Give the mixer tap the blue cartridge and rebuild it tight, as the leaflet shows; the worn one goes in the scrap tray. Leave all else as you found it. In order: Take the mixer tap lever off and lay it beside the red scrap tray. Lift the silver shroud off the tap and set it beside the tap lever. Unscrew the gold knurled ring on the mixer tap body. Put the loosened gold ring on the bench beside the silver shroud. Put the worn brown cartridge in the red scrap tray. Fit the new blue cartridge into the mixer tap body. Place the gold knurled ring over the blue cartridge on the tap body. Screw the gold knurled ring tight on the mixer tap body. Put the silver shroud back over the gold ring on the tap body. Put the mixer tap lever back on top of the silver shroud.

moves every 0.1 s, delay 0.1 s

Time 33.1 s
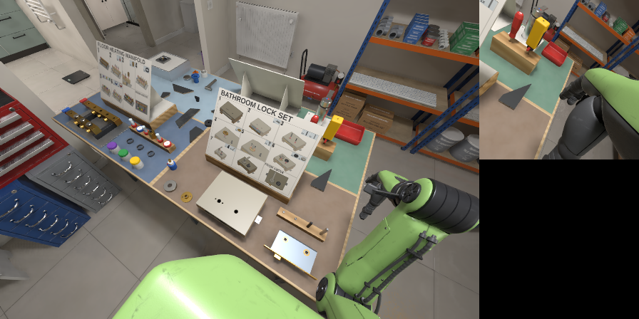C555 R587618299499600501554500584096t515488623i521606624m504606625r487607622e555629241 E532554

hold
R500497500
R500490500e500491500
R500482500e500482500
R500476500e501477501
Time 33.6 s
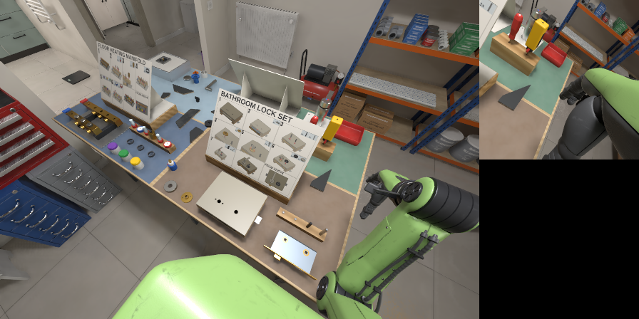C555 R587617299499600501554499584096t515488623i521606624m504606625r487607622e555629242 E532554

R499474500e501477502
R500475500e501477502
R500480500e499479498
R500488500e497484495
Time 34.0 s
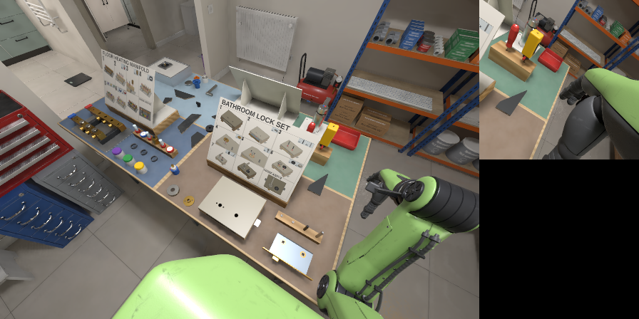C555 R587616299499600501554499584096t515488623i521606624m504606625r487607622e555629242 E532554

R500496500e498493496
hold
hold
hold
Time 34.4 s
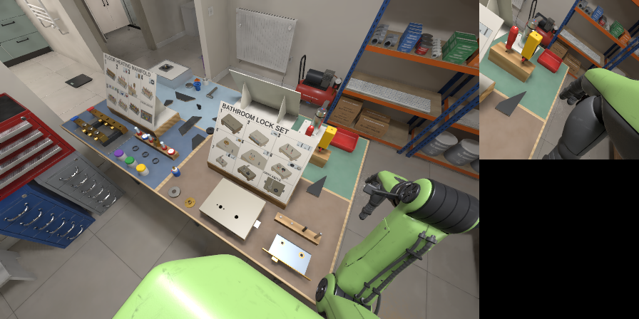C555 R587618299499600501554500584096t515488623i521606624m504606625r487607622e555629241 E532554

hold
hold
Ri501500500r500492501
Ri502500500m501500500r500462496
Rm502500500r502437471
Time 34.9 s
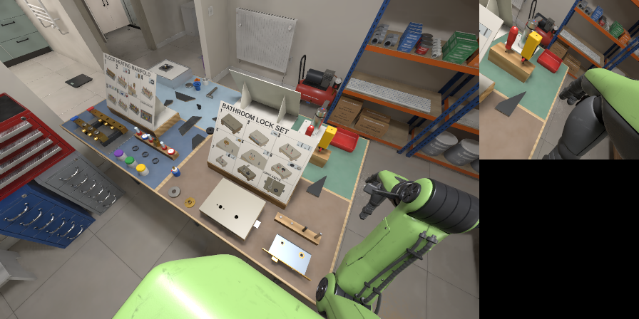C555 R587618299499600501554500584096t515488623i522605624m504606625r487602622e555629241 E532554

Ri502500500r502446450
Rr503472454
Rr501495472
Rr500500491
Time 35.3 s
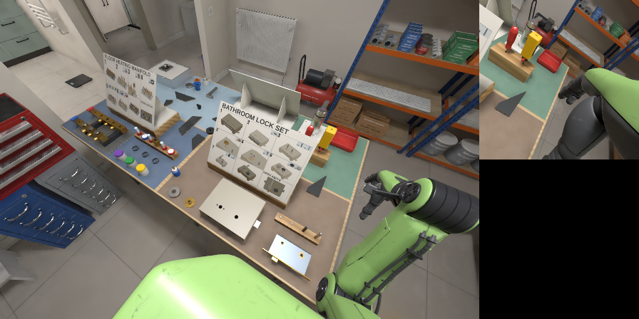C555 R587618299499600501554500584096t515488623i524605624m506606625r490539573e555629241 E532554

Rr500501495
R505498499501502499500t500508501i500489501m500492500
R514494498503505497500t500512501i500485501m500488500
R524490497505509495500t500512501m500488500
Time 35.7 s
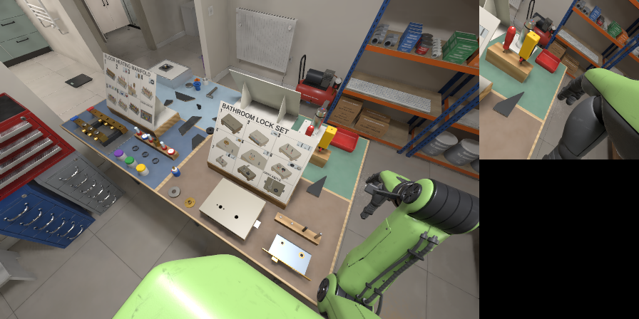C555 R589617298500600502555498583093t515492624i524599626m506602625r490540566e555629241 E532554

R532486495507512493500t500505500i500496500m500495500
R536483494508513492500t500505500i500499500m500495500
R537479493509513491500t500506500i500497500m500498500
R535478493509511492500t500503500i500499500m500497500
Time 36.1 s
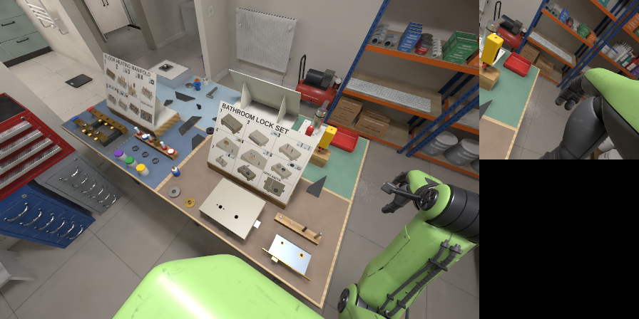C555 R603611297511599511567484572075t515502624i524591625m506592625r490540566e565627236 E532554

R530479493508510492500
R521484494506507494500t500499500
R510492497
hold
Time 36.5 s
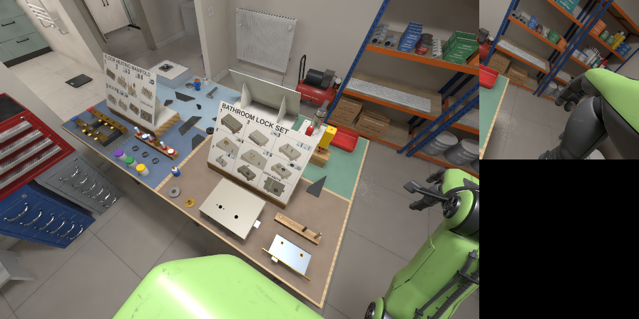C555 R614603294522596519574471561071t515504624i524590626m506591625r490540566e576624229 E532554

hold
hold
hold
B499500500
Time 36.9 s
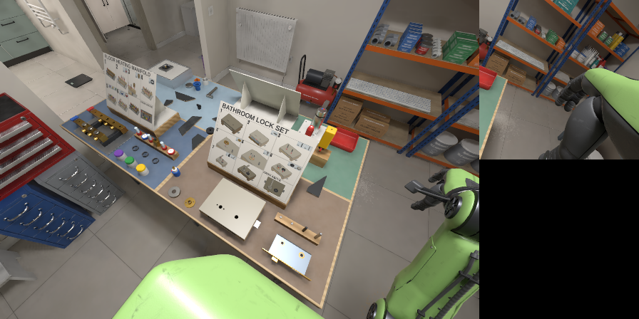C555 R614603294522596519573470561071t515504624i524590626m506590625r490540566e576624229 E532554

B490500500
B475500500
B462500500
B457500499
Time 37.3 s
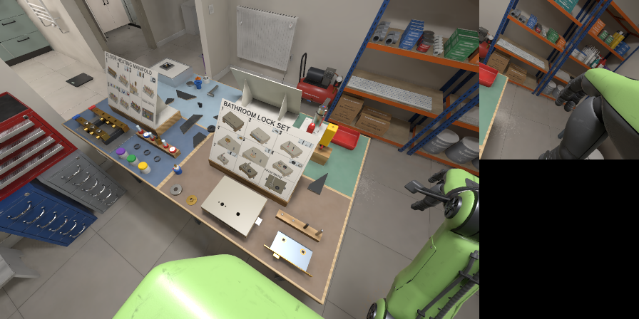C555 R614604294522596519574471561071t515504624i524590626m506590625r490540566e576624229 E532554

B461500499
B474500499
hold
B500500496
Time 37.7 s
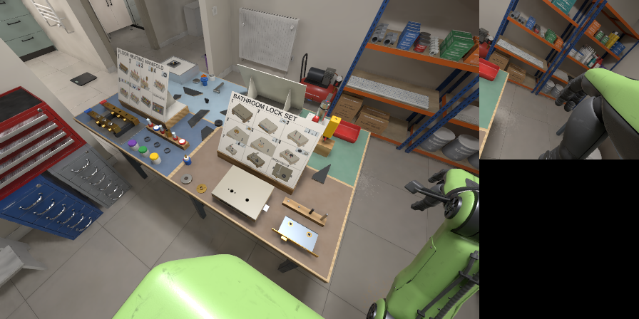C554 R614603295523595520573470561071t515504624i524590626m506590625r490540566e578624231 E532554

B502500491
B501500485
B500500480
R498498496 B500500475
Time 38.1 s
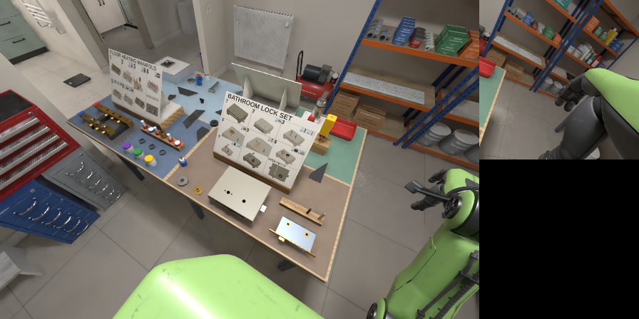C555 R614603294522596519573471561071t515504624i524590626m506590625r490540566e576624229 E532554

B500500470
B500500465
B500500460
B500500455
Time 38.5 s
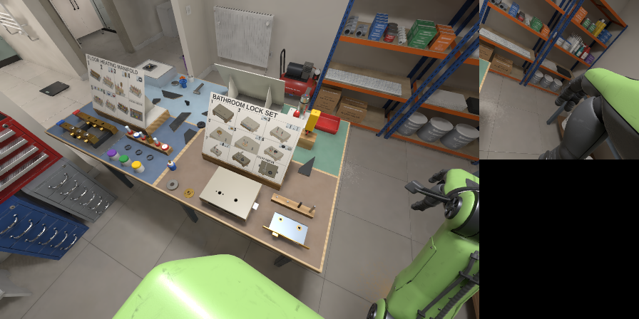C555 R614603294522596519574471561071t515504624i524590626m506590625r490540566e576624229 E532554

B500500451
B500500447
R500500500 B500500443
B500500439
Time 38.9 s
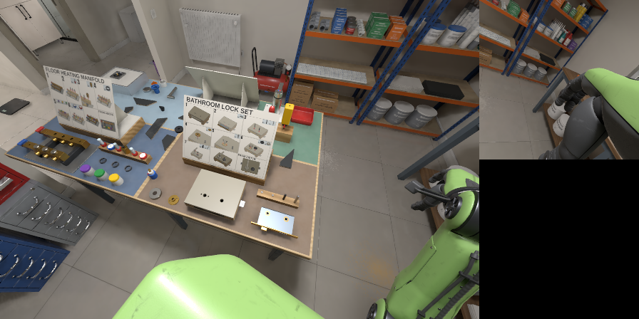C555 R614603294522596519573470561071t515504624i524590626m506590625r490540566e576624231 E532554

B500500435
B500500431
R500500499 B500500428
B500500425
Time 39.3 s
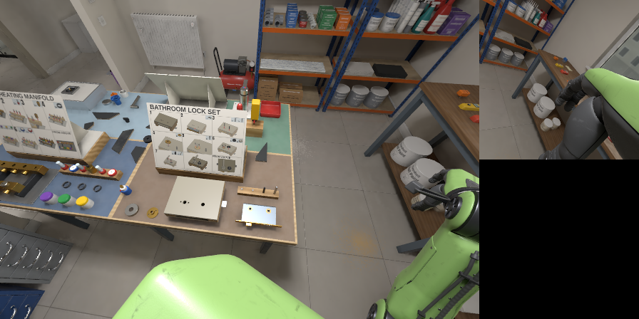C555 R614603294522596519574470561071t515504624i524590626m506590625r490540566e576624231 E532554

B500500422
B500500419
B500500418
R500499499 B500500416
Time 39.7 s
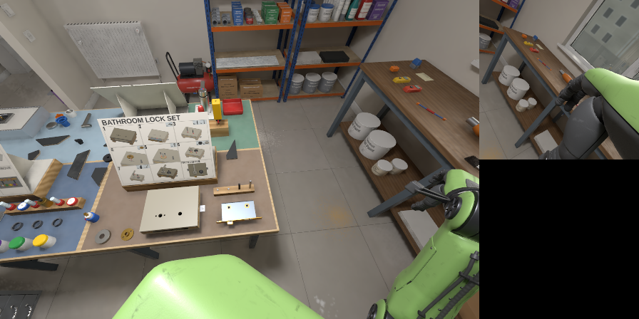C555 R614603294522596519574471561071t515504624i524590626m506590625r490540566e576624231 E532554

B500500414
B500500412
B500500411
B500500411
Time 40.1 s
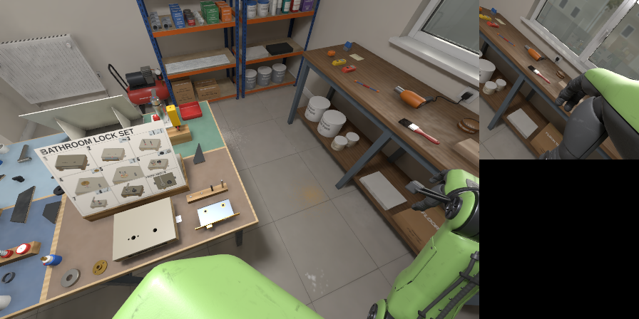C555 R614603294522596519574470561071t515504624i524590626m506590625r490540566e576624231 E532554

B500500410
B500500410
B500500410
B500500411
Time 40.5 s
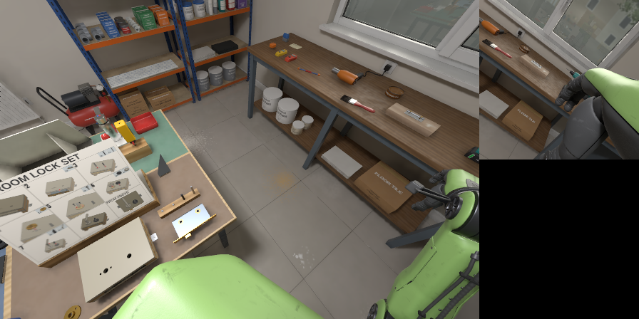C555 R614603294522596519574470561071t515504624i524590626m506590625r490540566e576624231 E532554

B500500411
B500500412
B500500413
B500500416
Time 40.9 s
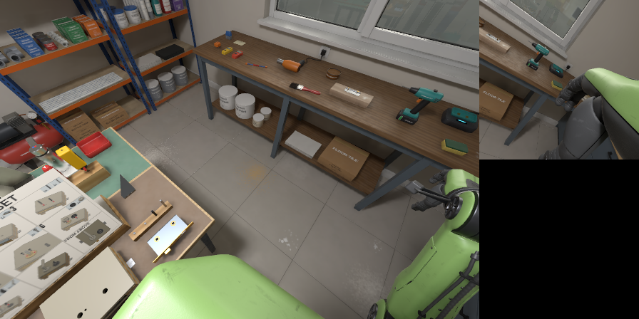C555 R614603294522596519574470561071t515504624i524590626m506590625r490540566e576624231 E532554

B500500417
B500500420
B500500422
B500500426
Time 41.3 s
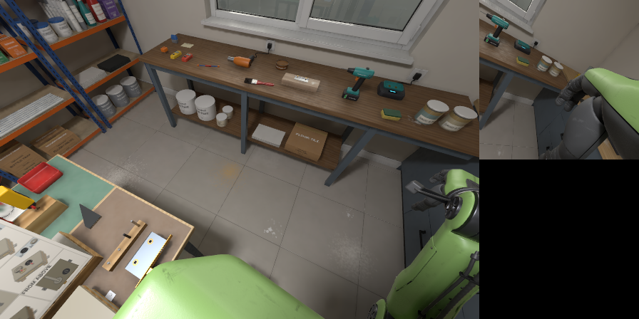C555 R614603294522596519574470561071t515504624i524590626m506590625r490540566e576624231 E532554

R500500500 B500500429
B500500432
B500500435
B500500439
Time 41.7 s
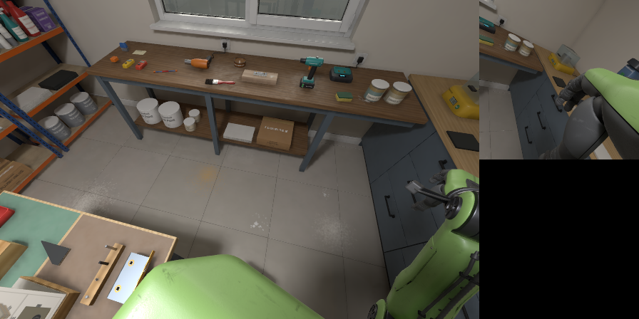C555 R614603294522596519574470561071t515504624i524590626m506590625r490540566e576624231 E532554

B500500443
B500500447
B500500452
B500500457
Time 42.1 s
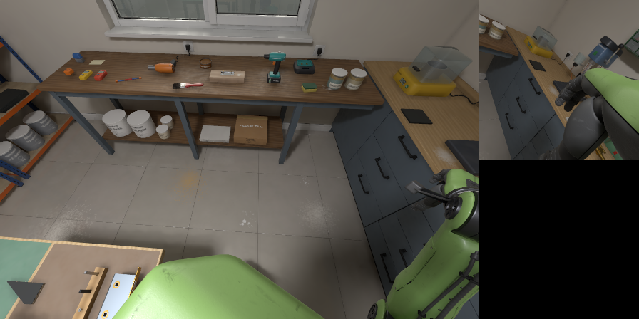C555 R614603294522596519574470561071t515504624i524590626m506590625r490540566e576624230 E532554

B500500461
R500500501 B500500466
B500500471
B500500476
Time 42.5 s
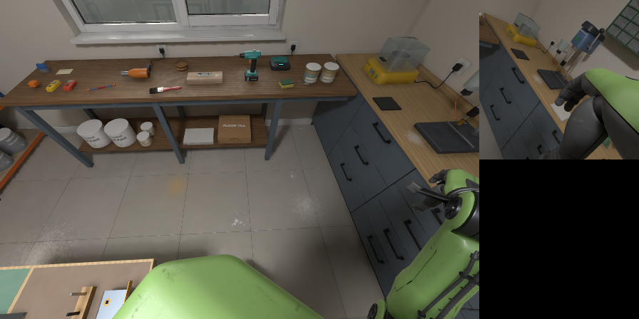C555 R614603294522596519574470561071t515504624i524590626m506590625r490540566e576624229 E532554

B500500481
R499500500 B500500486
R499500501 B500500491
hold
